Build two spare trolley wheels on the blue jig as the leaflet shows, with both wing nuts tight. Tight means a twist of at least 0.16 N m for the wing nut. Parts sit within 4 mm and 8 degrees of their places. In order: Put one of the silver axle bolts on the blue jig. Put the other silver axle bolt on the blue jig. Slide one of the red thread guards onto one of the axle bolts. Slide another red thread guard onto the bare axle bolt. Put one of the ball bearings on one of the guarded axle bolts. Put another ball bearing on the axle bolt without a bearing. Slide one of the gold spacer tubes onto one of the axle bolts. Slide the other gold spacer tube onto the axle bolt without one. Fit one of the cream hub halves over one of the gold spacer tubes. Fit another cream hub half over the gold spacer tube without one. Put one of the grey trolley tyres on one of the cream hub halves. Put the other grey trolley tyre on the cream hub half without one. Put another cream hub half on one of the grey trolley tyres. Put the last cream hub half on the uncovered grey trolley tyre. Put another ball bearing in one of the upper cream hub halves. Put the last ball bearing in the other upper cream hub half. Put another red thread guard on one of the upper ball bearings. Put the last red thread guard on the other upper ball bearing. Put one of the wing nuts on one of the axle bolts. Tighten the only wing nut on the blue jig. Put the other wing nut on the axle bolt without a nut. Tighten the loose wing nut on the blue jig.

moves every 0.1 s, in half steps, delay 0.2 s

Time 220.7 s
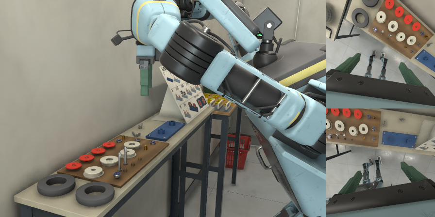C514 R517533539501600500504500600110e574486589 L489546471500600500505500600110e513513401

hold
B500498499
B502495495
B503489489
B505483483
B506478479
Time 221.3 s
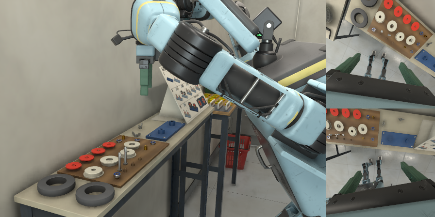C514 R517533542501600501506499600110e575486592 L489546475500600500506500600110e512513405

B507474475
B508470471
B508467468
B509465466
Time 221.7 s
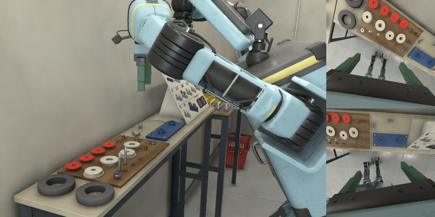C514 R519533557501600500512499599110e579486601 L487546492500600500512500599110e507513417

B509464465
B509463464
B509463464
B509465466
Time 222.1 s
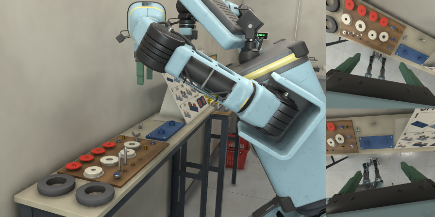C514 R525533581501600500522500598110e589486618 L486546519500600500522501597110e498513443

B509467468
B508470471
B507474474
B506478479
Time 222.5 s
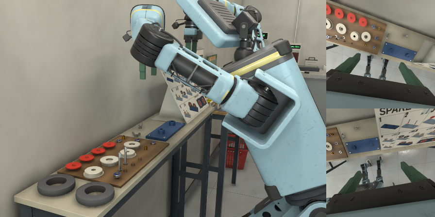C514 R533533604501600500532500595110e601487634 L488546546500600499532501595110e492513469

B505483484
B503489489
B501495494
hold
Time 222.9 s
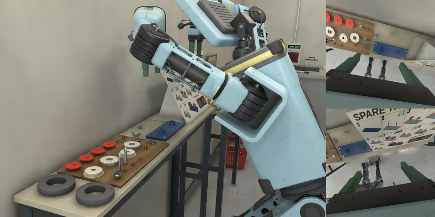C514 R539533617501600500537500593110e609487644 L491546562500600499538501593110e490513487

hold
hold
hold
hold
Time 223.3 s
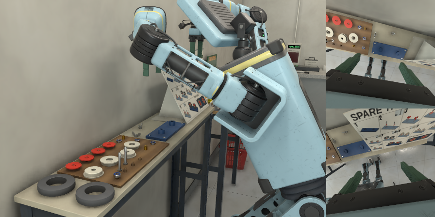C514 R539533617501600500538499593110e610486645 L491546563500600500538500592110e490513489

hold
hold
hold
hold
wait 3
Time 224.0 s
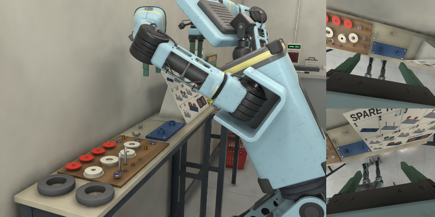C514 R539533617501600500538500593110e610486645 L491546563500600500538500592110e490513489

R505506513e502516519 L498498491
R513514532e508532539 L495498478500500500460
R522526556e522544548 L489514457500500500460
R529532570 L486532437500500500460
R525528561 L481546420500500500460
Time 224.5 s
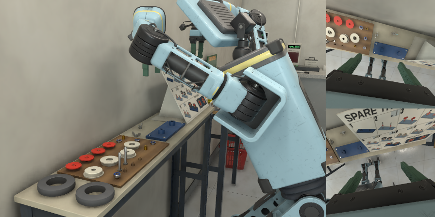C514 R542536624501600500538500593110e613492652 L490547558500600500538500592089e489514484

R517518541 L481548414500500500460
R508508518 L480552409500500498464e494534408
R503502505 L480552409
R500500500 L479550411
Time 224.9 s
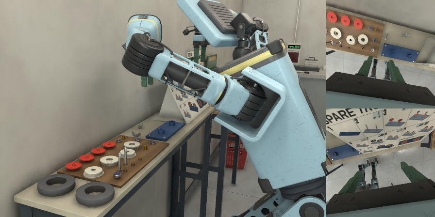C514 R546540633501600500538500593110e618499658 L486557540500600500538500592031e486521465

L479550411498500500500
L479550411
L481552412e525538417
L481552412e534534415
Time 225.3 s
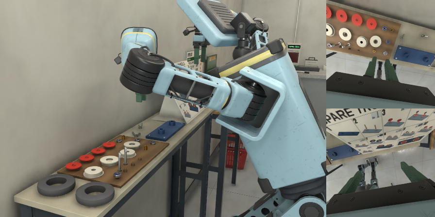C514 R546540634501600500538500593110e618499658 L482567524500600500538500592024e487528451

L479550411
L479550411
L479548411
L481550412
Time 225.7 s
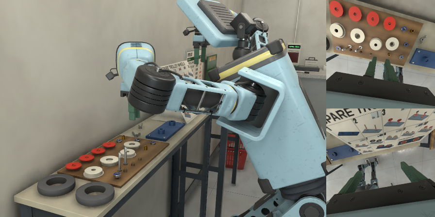C514 R546540633501600500538500593110e618499658 L477579502500600500538500592024e496539429

L482546418
L486536437
L490522461
L496510483498500500500
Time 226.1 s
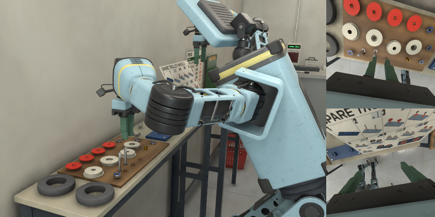C514 R546540633501600500538500593110e618499658 L473588485500600500538500592024e506546416

L499504496
L500500500
hold
hold
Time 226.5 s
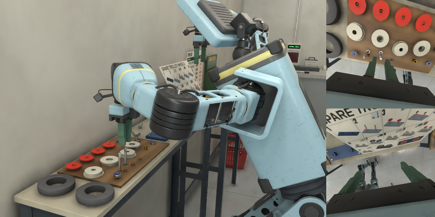C514 R546540634501600500538500593110e618499658 L472590483501600499538500592024e507547415

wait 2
L500506500502498500500
L502516500502494500500
L502530500
L500538500
L500536500
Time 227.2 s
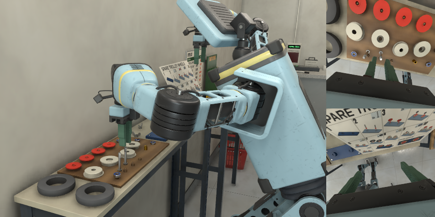C514 R546540633501600500538500593110e618499658 L473592483500600500536500593024e507548415

L500528500
L502516500
hold
hold
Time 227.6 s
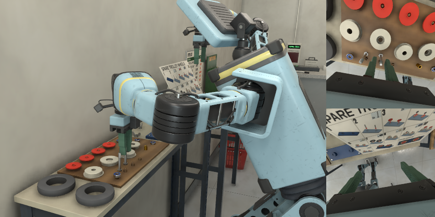C514 R546540633501600500538500593110e618499658 L473598483501600500536500593024e508549414

L498500500500500500476
hold
L500500500
hold
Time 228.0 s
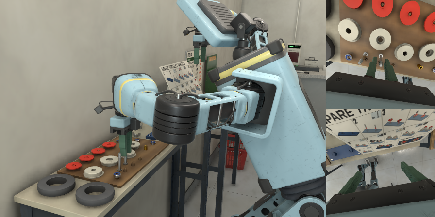C514 R546540633501600500538500593110e618499658 L473599483500600500536500593014e508549414

hold
hold
L501484504e496488499
L505472513
L515472540500508500500
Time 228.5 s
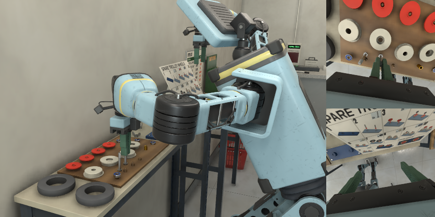C514 R546540633501600500538500593110e618499658 L473599483501600500536500593007e508549414

L525482569500516500500
L531490589500520500500
L535494598500520500500e442482567
L537496599500520500500e444480575
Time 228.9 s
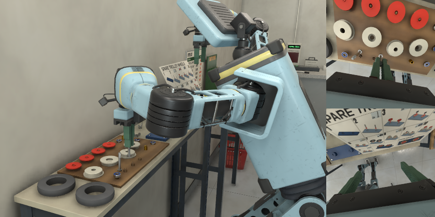C514 R546540633501600500538499593110e618499658 L476594491500600500541500591007e503546419

L539496599502520500500e449482581
L539498599502520498500e451486587
L537496601502520498500e456486595
L537496599500520500500e463486598
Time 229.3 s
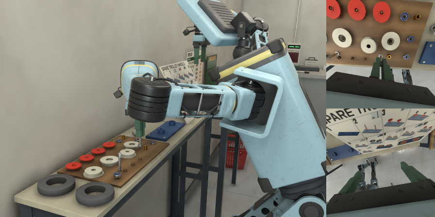C514 R546540634501600500538499593110e618498658 L485593515500600500556500583007e488542440

L537496599500520500500e469486602
L539496599500522500500e476488607
L537494599502522500500e483492603
L537496599502520500500e490496606
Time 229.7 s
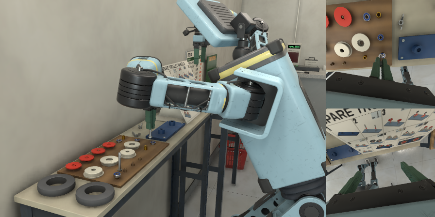C514 R546541633501600500538499593110e618499658 L492593533501600500567500575007e482539457

L537496599502520500500e498492606
L537498597500520500500e505494604
L537496599502522500500e511496603
L537496599502520500500e518500601
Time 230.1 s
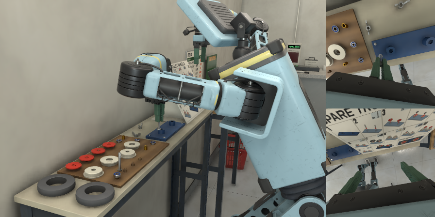C514 R546540633501600500538499593110e618499658 L500592554500600500577500564007e480538480

L537496599502520500500e525498598
L536498596500520500500e530502595
L533496590500520500500e535500588
L526498567502514500500
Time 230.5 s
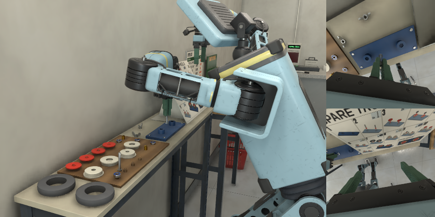C514 R546540633501600500538499593110e618499658 L508591576500600500586500551007e484537502

L516498545502508500500
L506498520502504500500
L501498506
hold
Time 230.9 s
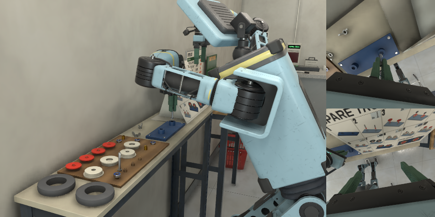C514 R546540634501600500538499593110e618499658 L514590591501600500591500541007e491537518

hold
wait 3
L500502498500498500500
L500504498498494500500
L498508498498486500500
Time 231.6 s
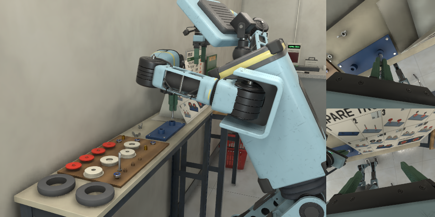C514 R546540633501600500538500593110e618499658 L514590592500600500591500541007e491537517

L498508500500482500500
L498510500500486500500
L500512498500492500500
L500514498500496500500
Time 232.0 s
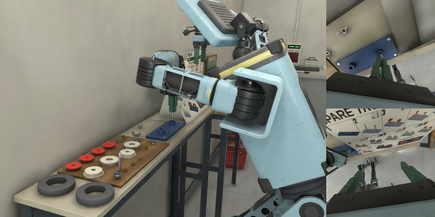C514 R546540634501600500538500593110e618499658 L514592591500600500587500550007e490538517

L500514500
L500510500
hold
hold
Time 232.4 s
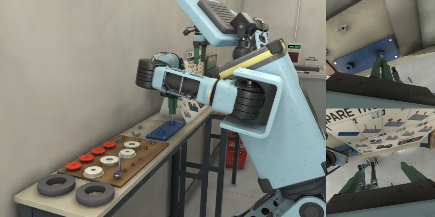C514 R546540633501600500538500593110e618499658 L514594591500600500585500552007e490539517

hold
hold
L500500500498500500517
hold
hold
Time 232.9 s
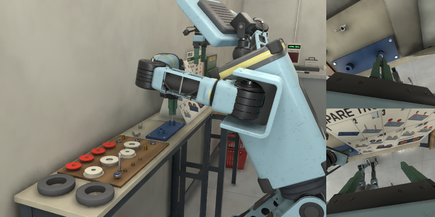C514 R546540634501600500538500593110e618499658 L514595591500600500585500552008e490539517

hold
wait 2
L500484500
L500466498
L497440493
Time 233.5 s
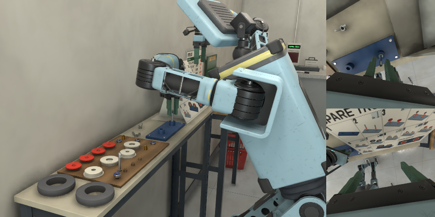C514 R546540634501600500538500593110e618499658 L514594591500600499585500552024e490539518

L492426480500498500500
L482444451500488500500
L471476422500480500500e470482423
L464498406500476500500e465492402
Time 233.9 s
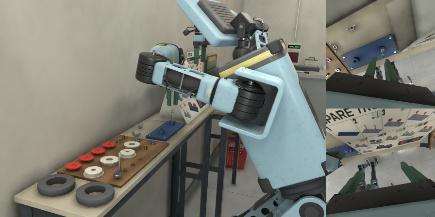C514 R546540634501600500538500593110e618499658 L513582588500600500585500553024e490534516

L463506401500478500500e469500401
L465508402500478500500e476504400
L466508404498478500500e482504398
L464508404498478500500
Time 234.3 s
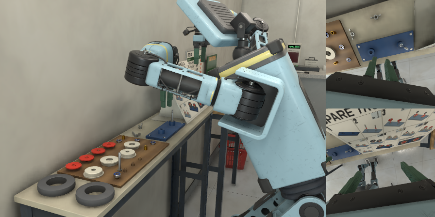C514 R546540633501600500538500593110e618499658 L504581565500600500573500568024e483532491

L463508401498478500500
L463508401500478500500
L465508402500478500500
L467508402498478500500e517510397
